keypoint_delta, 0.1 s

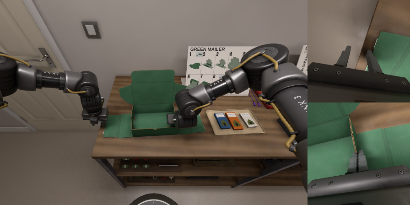R 114 593 409, -4 82 57, 100 1 6, 2. L -298 609 386, -18 98 6, 98 18 6, 42. Base. Head 0 49. Camera 627, 0 75 66, 100 0 0

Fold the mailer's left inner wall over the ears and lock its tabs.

R499506500505498504496498503 L510504502506501500497500500 B500500500
